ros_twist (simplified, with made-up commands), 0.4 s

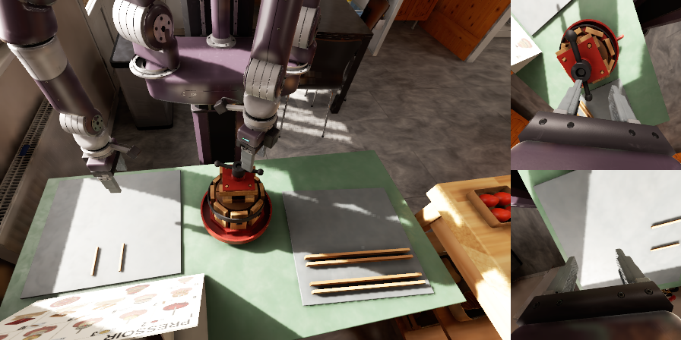R 245 -341 130, 0 0 -100, 100 -9 0, 70. L 338 38 281, 0 -1 -100, -74 67 -1, 50. Base. Camera 724 -72 760, -58 18 -80, 18 98 9

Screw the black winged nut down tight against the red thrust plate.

right_twist: {linear: {x: 0.001, y: -0.002, z: -0.001}, angular: {x: 0.00, y: 0.00, z: 0.00}}
right_gripper: {position: 0.070}
left_twist: {linear: {x: 0.010, y: -0.078, z: -0.002}, angular: {x: 0.00, y: 0.00, z: 0.00}}
left_gripper: {position: 0.050}
cmd_vel: {linear: {x: 0.000, y: 0.000}, angular: {z: 0.000}}
